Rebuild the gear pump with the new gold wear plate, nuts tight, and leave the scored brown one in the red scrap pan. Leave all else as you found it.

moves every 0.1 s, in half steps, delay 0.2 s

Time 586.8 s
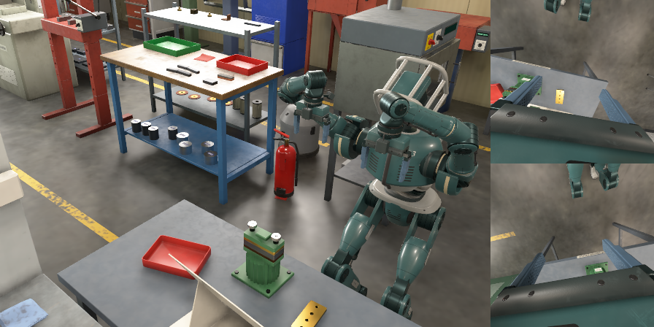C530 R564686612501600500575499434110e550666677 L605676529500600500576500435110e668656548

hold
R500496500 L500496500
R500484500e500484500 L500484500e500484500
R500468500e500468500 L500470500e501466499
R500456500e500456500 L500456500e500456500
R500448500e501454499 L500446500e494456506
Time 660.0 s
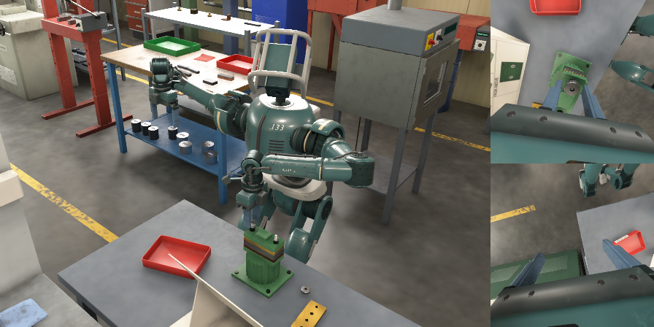C530 R429681634501600500575499433110e425661701 L508721530499600500555501584038e582664515

L500502500500582500500
L500500500500606500500
L500502500500616500500e499508498
L500502500500620500500
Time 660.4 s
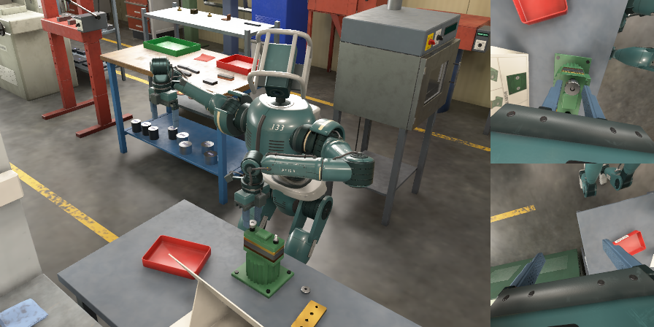C530 R429681634501600500575499433110e425661701 L508722529499600500578501563038e582665515

L500500500500622500500
L500500500500620500500
L500500500500620500500e498506499
L500502500499620498500
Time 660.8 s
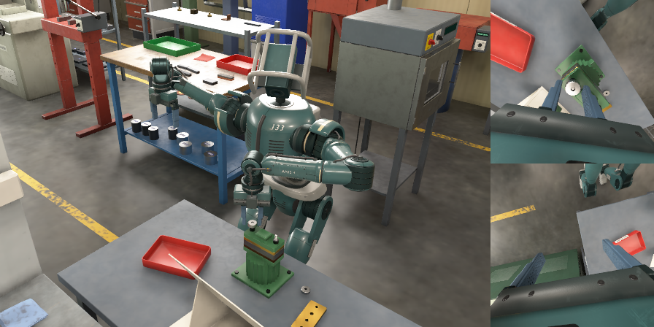C530 R429681634501600500575499433110e425661701 L508722529499600500598501480038e582667514

L500500500498622501500
L500500500500620500500e499510498
L500502500499620498500
L498502501499622498500e499504498
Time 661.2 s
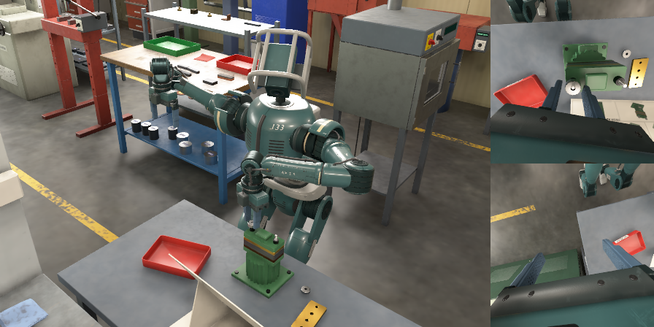C530 R429681634501600500575499433110e425661701 L508722529499600500546500411038e582669514

L500500500500622500500
L500500500500620500500
L500502500500620500500e498510499
L500500500500620500500
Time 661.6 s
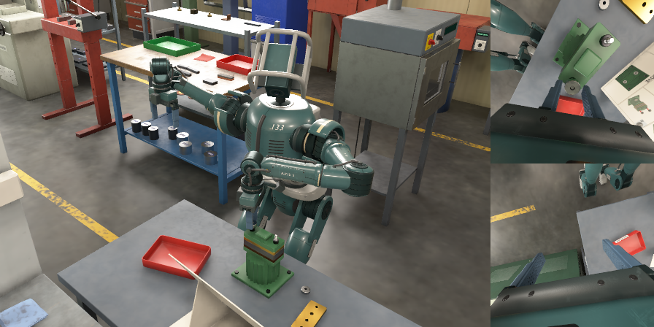C530 R429681634501600500575499433110e425661701 L508722529499600500459500409038e582671514

L500500500500620500500
L500500500500620500500e502502499
L500500500498622501500
L500500500498622501500
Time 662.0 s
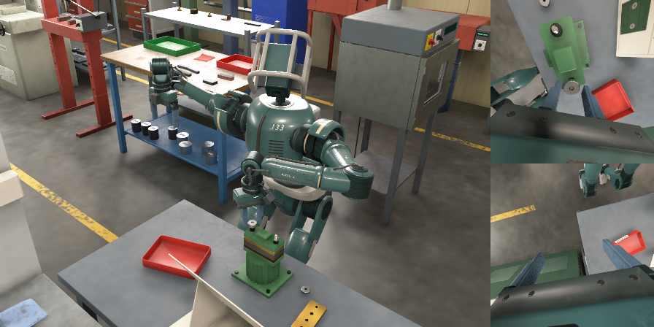C530 R429681634501600500575499433110e425661701 L508722529499600500404499473038e582673513

L500502500500620500500
L500502500500614500500e498502501
L500500500500600500462
L500500500500560500500
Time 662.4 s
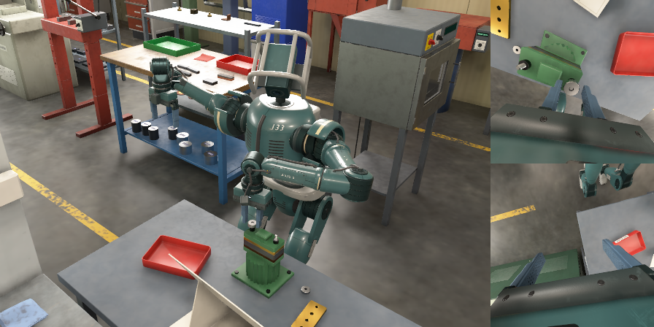C530 R429681634501600500575499433110e425661701 L508723529499600500419499559038e581675513

L500500500500522500500
hold
L499500502500494500500
L499500502500456500500
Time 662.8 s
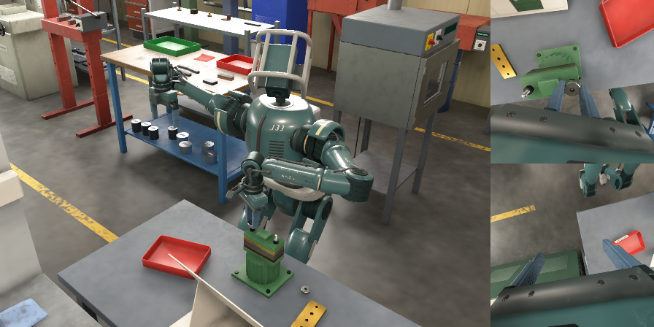C530 R429681634501600500575499433110e425661701 L509723529499600500455500589028e582675513

L499500502500416500500
L499500502500392500500
L499498502500382500500e502486501
L499498502501378502500
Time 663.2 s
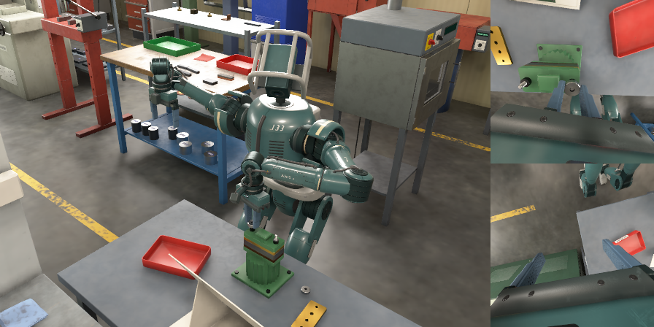C530 R429681634501600500575499433110e425661701 L509723529499600500431500572028e581675513

L499498502501376502500
L497498503500378500500
L497498503501376502500e499486502
L497498503501378502500
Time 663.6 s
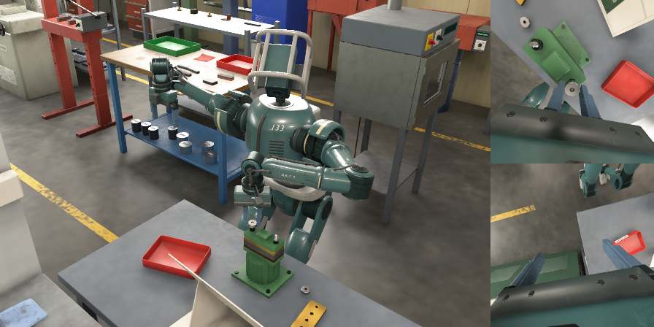C530 R429681634501600500575499433110e425661701 L509722529499600499400499493028e582673513

L497498503501378502500
L497498503501376502500
L497496503501376502500e501488502
L496496501499376502500
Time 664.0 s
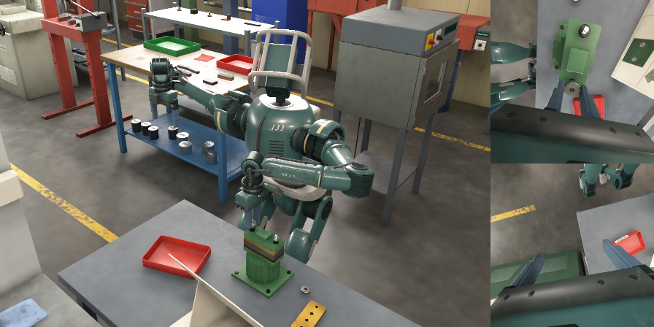C530 R429681634501600500575499433110e425661701 L509722529500600500442500418028e582672513

L496496501499376502500
L496496501499376502500e499490502
L496496501499378502500
L496496501499378502500e501484504
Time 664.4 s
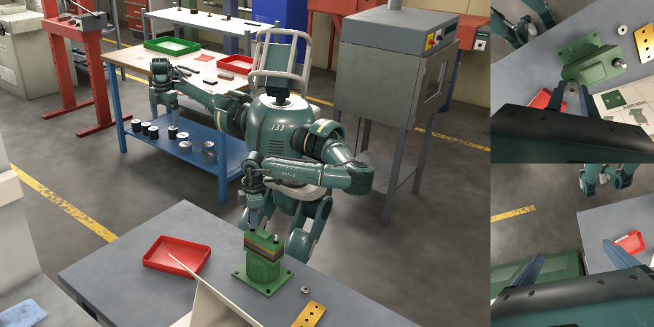C530 R429681634501600500575499433110e425661701 L509722529500600500528500404028e582670514

L496496499499376502500
L496496499499378502500
L496494499498376501500e499486502
L498494499500378500500
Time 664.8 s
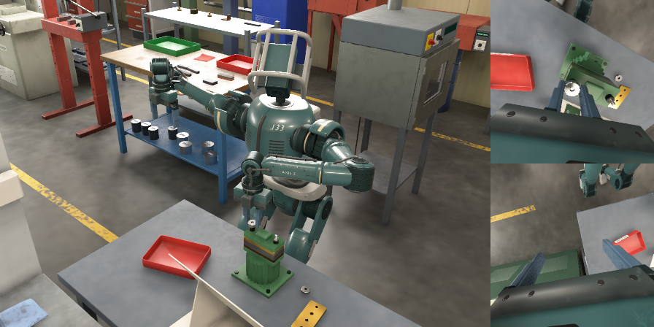C530 R429681634501600500575499433110e425661701 L509722529500600500592500462028e582667514

L498494499499380502500
L498496501498384501500e501484504
L500500500500398500500
L500500500501436502500
